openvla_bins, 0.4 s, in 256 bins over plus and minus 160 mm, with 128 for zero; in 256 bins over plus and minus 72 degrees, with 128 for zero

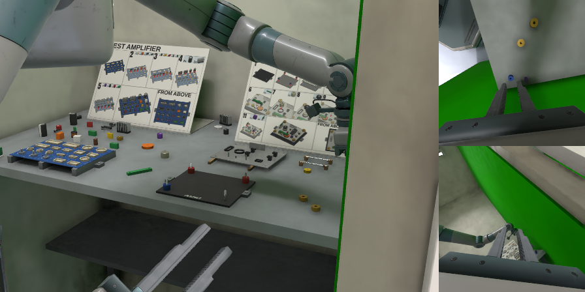R -11 131 695, 65 -62 44, 69 73 2, 30. L 292 114 1087, 15 96 24, 47 -28 84, 29. Base. Camera 512, 1 -95 -31

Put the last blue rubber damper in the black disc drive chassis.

128 128 128 128 128 128 60 127 142 132 127 128 128 58 128 128 128
